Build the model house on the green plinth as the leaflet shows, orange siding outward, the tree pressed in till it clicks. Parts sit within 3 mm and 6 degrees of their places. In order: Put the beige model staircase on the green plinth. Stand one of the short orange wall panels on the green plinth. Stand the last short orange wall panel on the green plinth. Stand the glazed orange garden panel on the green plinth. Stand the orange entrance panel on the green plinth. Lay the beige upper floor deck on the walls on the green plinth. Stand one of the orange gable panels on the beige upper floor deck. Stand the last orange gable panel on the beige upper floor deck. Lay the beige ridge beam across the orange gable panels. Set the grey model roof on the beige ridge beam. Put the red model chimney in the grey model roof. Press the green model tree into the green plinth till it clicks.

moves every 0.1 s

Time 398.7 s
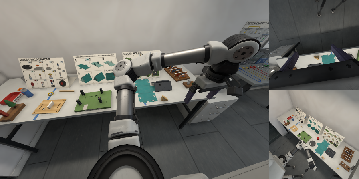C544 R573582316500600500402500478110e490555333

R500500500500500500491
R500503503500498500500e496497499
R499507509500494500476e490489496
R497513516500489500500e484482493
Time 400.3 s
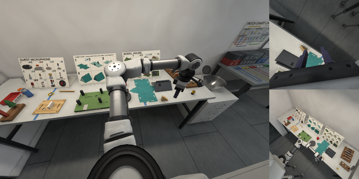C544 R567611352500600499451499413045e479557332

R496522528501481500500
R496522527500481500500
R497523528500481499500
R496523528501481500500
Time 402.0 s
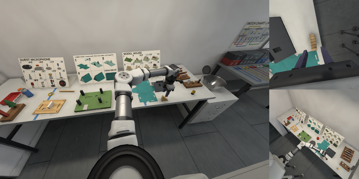C544 R563640379500600500515500401045e485572336

R500521502500499499493
R500528502500499500500
R501527501501499500491
R501525500
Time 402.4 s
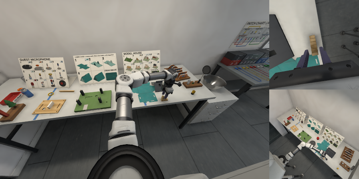C544 R564649380500600500517500401036e486577336

R500521500
R500513500
hold
hold
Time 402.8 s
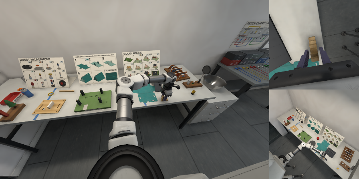C544 R564655380500600501517501401036e486580336

R500500500500501500464
hold
hold
hold
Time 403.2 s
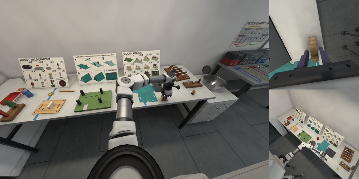C544 R564655380500600501516501401034e486580336

hold
hold
hold
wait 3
R500493500
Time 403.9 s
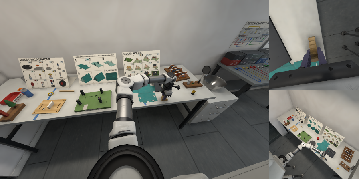C544 R564655380500600501516500401022e486580336

R500486500
R500480500
R499479500
R500480500
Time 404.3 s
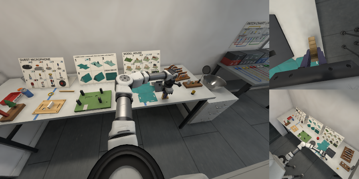C544 R563647380500600501516501401022e485576336

R500483500
R500490500
hold
hold
R492492500
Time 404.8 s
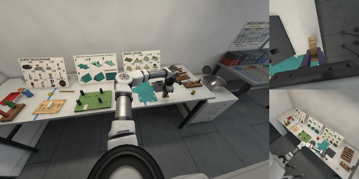C544 R563644380500600500516500401022e485574336

R483483500
R471474501
R464470500
R456471500
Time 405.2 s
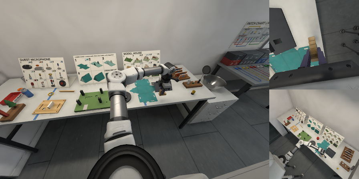C544 R553635380500600501516501401022e476568334

R452474501
R447482501
R445488501
R443494501
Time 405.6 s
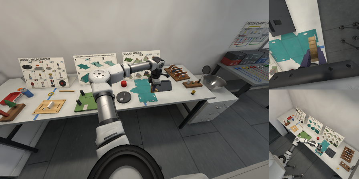C544 R533627380501600501516501401022e459564327

R443498501
R443500500e463504479
R444500501
R444500501
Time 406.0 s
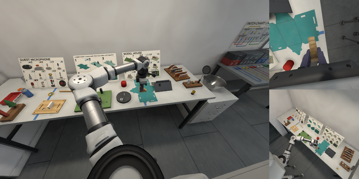C544 R510626381501600501516501401022e443564318

R443501501
R442501500
R442500501
R443500501
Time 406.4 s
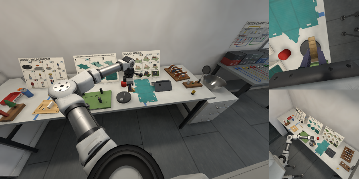C544 R486626381501600501516500401022e431565308

R443500501
R443501501
R443501501
R443500501
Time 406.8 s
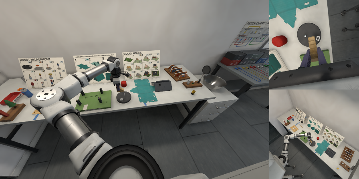C544 R463627381501600500516500401022e424566299

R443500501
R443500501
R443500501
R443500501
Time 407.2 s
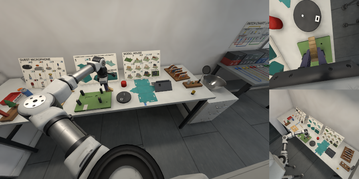C544 R440627381501600500516500401022e419567293

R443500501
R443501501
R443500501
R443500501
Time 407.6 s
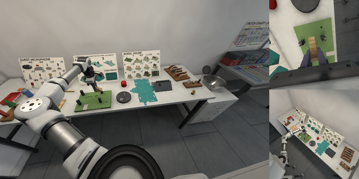C544 R417627381501600500516500401022e418568291

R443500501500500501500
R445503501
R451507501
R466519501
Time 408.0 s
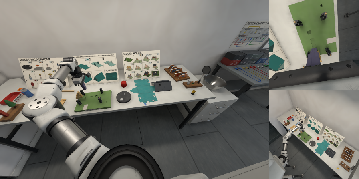C544 R395628381501600500516500401000e420570295

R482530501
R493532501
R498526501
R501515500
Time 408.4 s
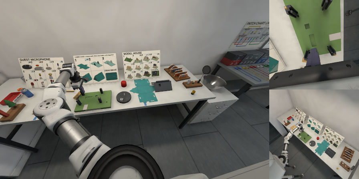C544 R390639382501600500516500401000e421576297

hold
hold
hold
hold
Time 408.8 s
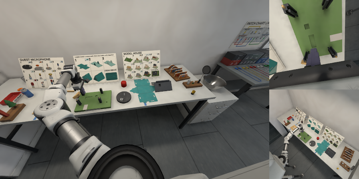C544 R390641382500600500516500401000e421577297

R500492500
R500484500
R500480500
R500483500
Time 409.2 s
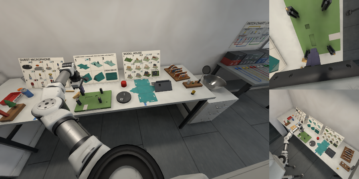C544 R390636382500600500516500401000e421575297

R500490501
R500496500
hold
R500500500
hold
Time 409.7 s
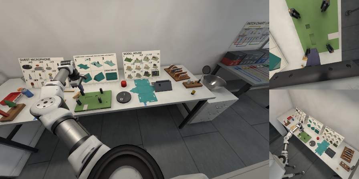C544 R390633382500600500516500401000e421573297

B503501501
B511503505
B523506512
B535509518
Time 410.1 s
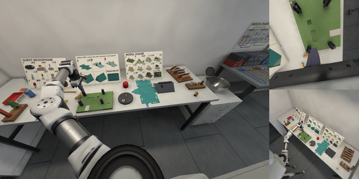C544 R390633382500600500516500401000e422574296

B546513524
B555515528
B562517531
B566518533
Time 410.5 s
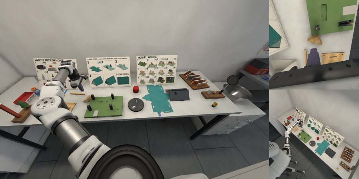C544 R390633382500600500516500401000e423573295

B567519533
B565519533
B561518531
B556516529
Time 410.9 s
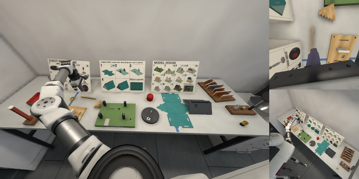C544 R390633382501600500516500401000e423573295

B548513524
B537510519
B525507513
B512503507
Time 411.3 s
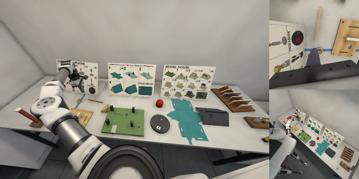C545 R390634382501600500516500401000e422573296

hold
hold
hold
hold
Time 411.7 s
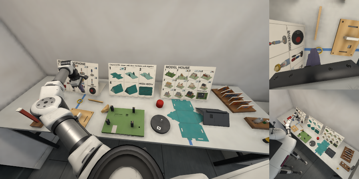C544 R390633382500600500516500401000e421573297

hold
hold
R507500497499499497514
R514500494498498493523
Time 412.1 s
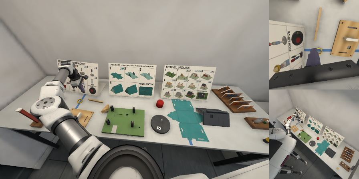C544 R392633381503600499517499401000e421574297

R522500490497498488500
R527499487496497485540
R530499486496497483500
R532499486497497482532
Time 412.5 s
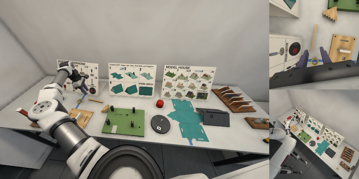C544 R403633376524597495520491402046e419576294

R534499486497496481500
R534499485497496481519
R534498486497497481500
R533498486498497481500
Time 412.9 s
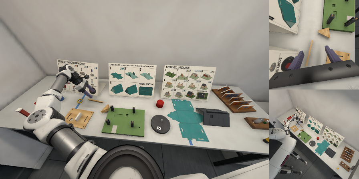C544 R416632371548587494521482404072e416581289

R534497487498496481500
R533498486499496481500
R532499486499497481500
R531501487500497481500
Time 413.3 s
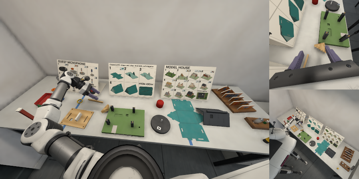C544 R430632365569572495520475405072e413589281

R529505489500496481500
R526510490501496481500
R523515491502497482500
R518517493502497485500
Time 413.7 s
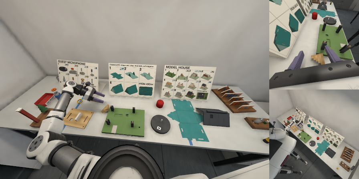C544 R440636361585553500518472406072e413602274

R511520496501498491500
R504520499
R501514500
hold
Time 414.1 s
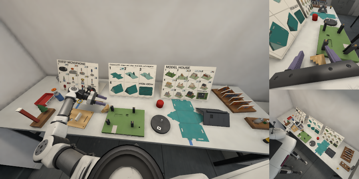C544 R442643360588548502518472406072e415609272

hold
hold
R501509496
R501518493499500500500
R502524491
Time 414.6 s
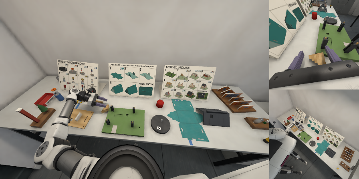C544 R442647359588548501518471406072e415611271

R501524492
R501523493
R501519494
R501512497
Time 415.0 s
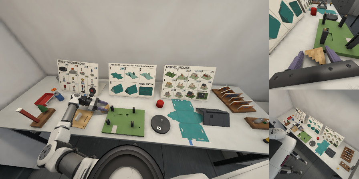C544 R443655356588548501518471406072e416615269

hold
hold
R500500500500500500460
R500500500500500500460
R500500500500500500460
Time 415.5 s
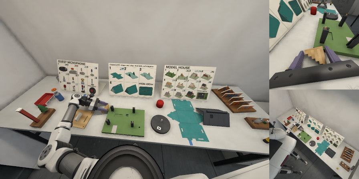C544 R443656356588548501518471406063e417616269

R500500500500500500460
R500500500500500500490
R500500500500500500490
R500500500500500500490
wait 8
R500491500
R500482500
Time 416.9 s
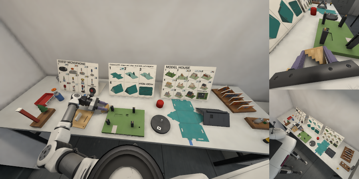C544 R443655356588548501518471406059e416615269

R500474500
R500471499
R500473499
R500478500
